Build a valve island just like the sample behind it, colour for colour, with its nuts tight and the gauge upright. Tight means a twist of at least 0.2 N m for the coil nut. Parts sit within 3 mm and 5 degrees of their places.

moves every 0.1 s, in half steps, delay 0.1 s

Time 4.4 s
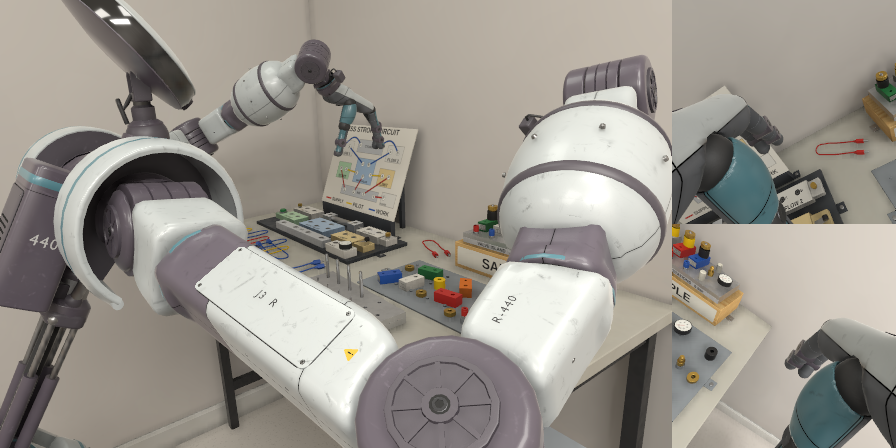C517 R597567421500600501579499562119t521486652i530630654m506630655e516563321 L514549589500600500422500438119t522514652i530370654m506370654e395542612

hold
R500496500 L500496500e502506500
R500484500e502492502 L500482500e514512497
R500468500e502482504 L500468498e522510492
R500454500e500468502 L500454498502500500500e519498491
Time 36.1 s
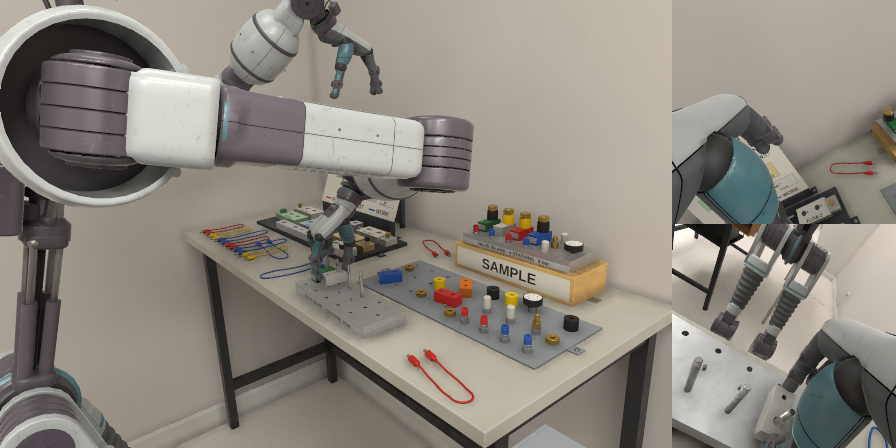C517 R490613534499600499414499449033t522521653i522593654m508556578e537534448 L514513589501600500421501438119t522514652i530370654m506370654e403525599

R500508500
R500506500
hold
hold
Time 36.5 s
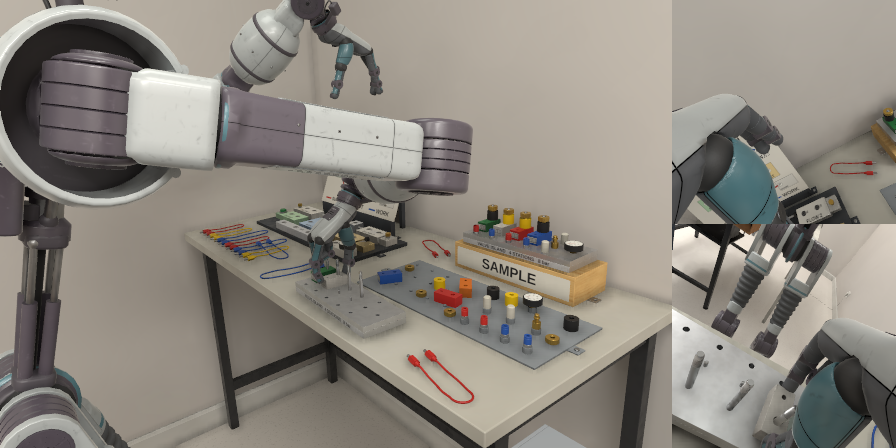C517 R490615534500600499414499449033t522521653i522593654m508556578e537535448 L514513589500600500421501438119t522514652i530370654m506370654e403525599

hold
Rt501511499i501489499
Rt500501500i500499500
R500500498t500499500i500501500
hold
Rt501500500i500501500
Rt500499500
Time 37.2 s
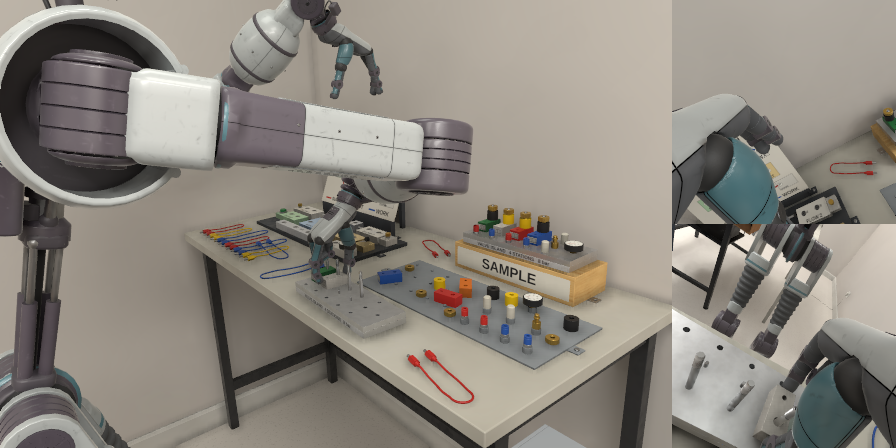C517 R490615534500600499414499449037t522518653i521595655m508556578e537535448 L514513589500600500421501438119t522514652i530370654m506370654e403525599

Rt500496500i500505500m500500501
Rt500495500i500506500m500499506
Rm500500507
Rt500499500i500502500m500500507
Rm500500507
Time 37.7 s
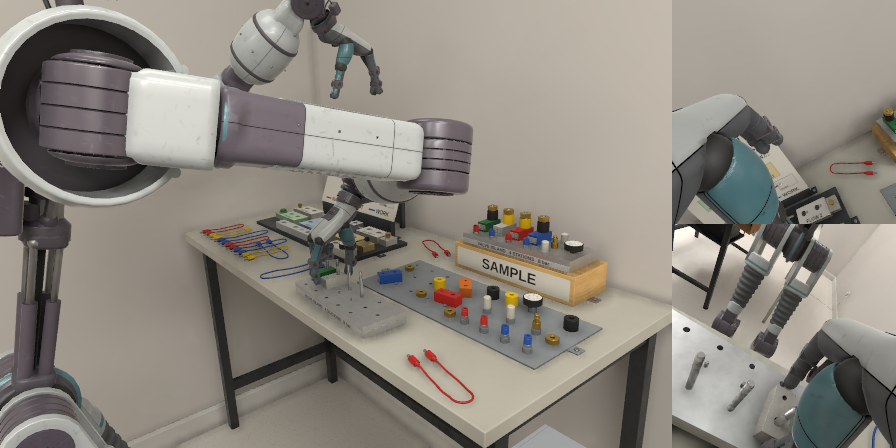C517 R490615534500600499414499449044t522514653i521601655m508556585e537535448 L514513589501600500421501438119t522514652i530370654m506370654e403525599

Rt499501500m500499506
R500492500m500499505
R500478500m500499503
R506454500500504500500
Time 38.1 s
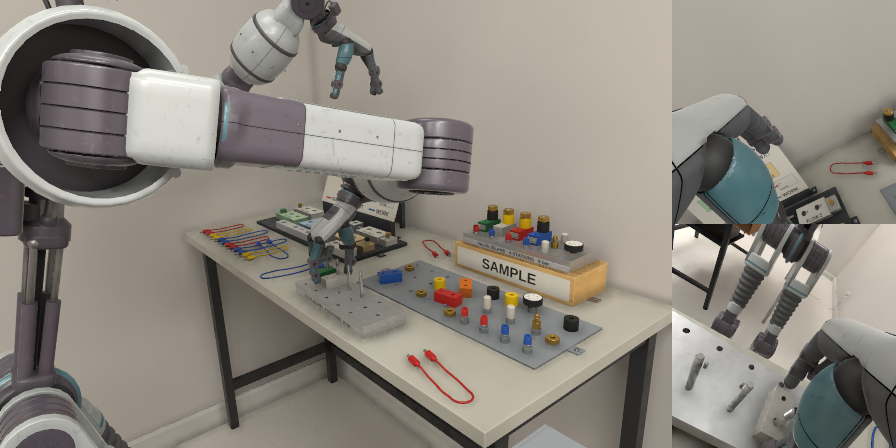C517 R490613534500600499414499449043t521515653i521601655m508554592e537534448 L514513589500600500421501438119t522514652i530370654m506370654e403525599

R514430497500508500500
R537426489500520500500
R565448477500538502500
R592474467500554502500
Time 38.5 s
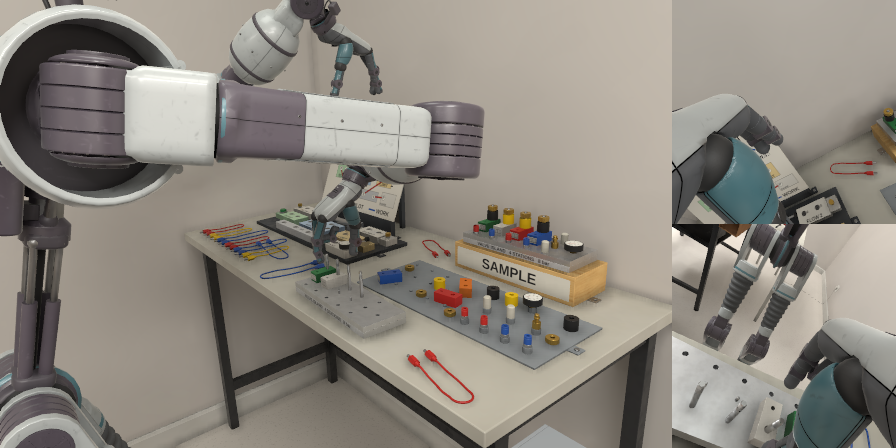C517 R495600533500600500409500459043t521515653i521601655m508554593e540529444 L513513589501600500421501438119t522514652i530370654m506370654e403525599

R611490460500566502500
R621498459500572500500
R623502459500572500500e518488386
R621512459502572500500
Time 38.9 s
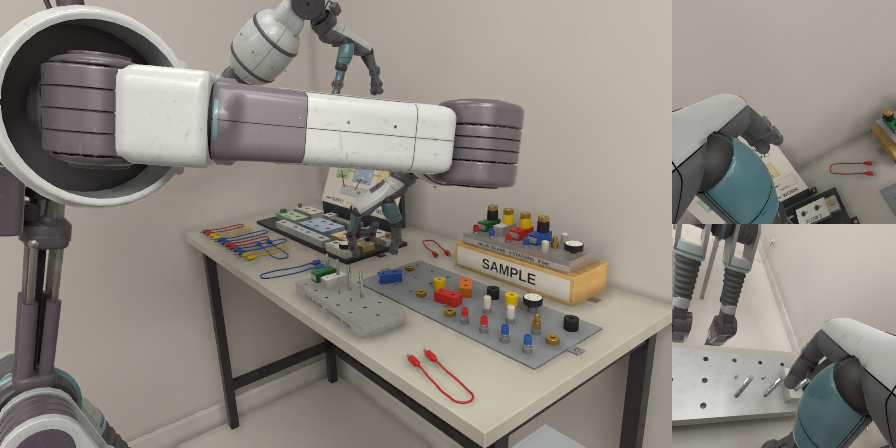C517 R522599524499600499401499513043t521515653i521601655m508554593e547526416 L514513589501600500421501438119t522514652i530370654m506370654e403525599

R621526457502572498500
R617550458500570498500
R610566462500566498500
R588566470502552498500
